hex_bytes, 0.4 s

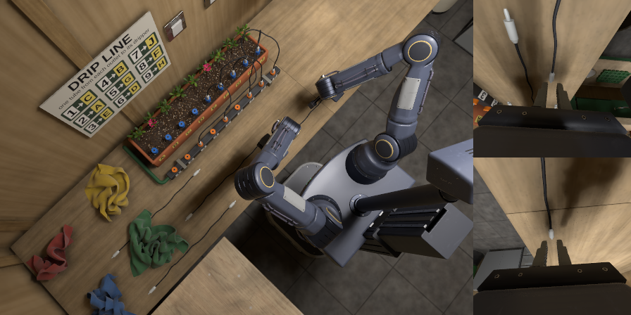R 406 1261 565, 34 87 36, -73 0 69, 19. L 107 1263 251, -35 87 -36, 72 0 -69, 18. Base. Camera 1307, 0 98 21, 100 0 0

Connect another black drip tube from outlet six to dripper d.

8B18008EE800800800D4B86D7EB9077ED8007E8D70800800800
